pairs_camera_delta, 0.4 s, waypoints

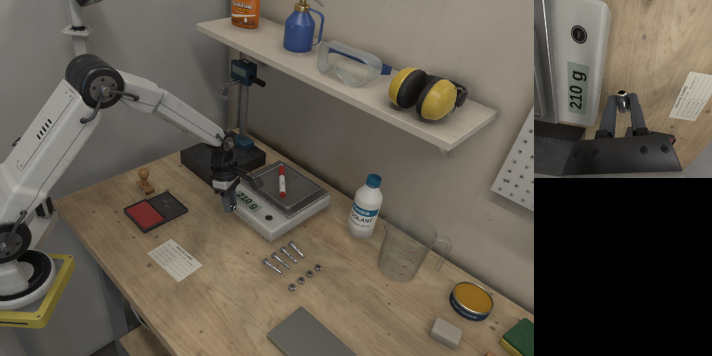R -97 71 1103, 8 84 53, -44 51 -74, 18. Camera 820, 8 -80 -60

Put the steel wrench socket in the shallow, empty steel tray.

position x=+78 y=-78 z=+71 rotation rx=+1.6 ry=-13.0 rz=-10.2 grip=-18
